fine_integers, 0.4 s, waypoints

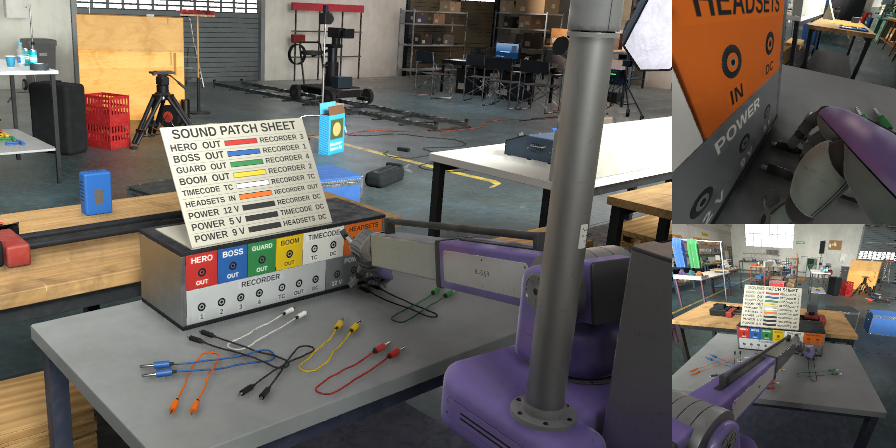R 921 -192 25, 52 7 -85, 13 -99 0, 32, tips 15 12 112, 15 81 109, 6 36 87, -9 31 78, -18 32 70. Base. Camera -653 910 751, 81 -52 -28, -53 -85 4
92058,-19246,2494,-29807,-2007,-8444,3194,1535,1153,11187,1543,8071,10890,633,3623,8682,-892,3145,7849,-1827,3179,7046,0,0,0

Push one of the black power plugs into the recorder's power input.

92486,-19269,1933,-30190,-2048,-7320,1192,1719,2698,10374,1694,6956,10522,635,3625,8698,-913,3110,7760,-1801,3208,7120,16,-17,0
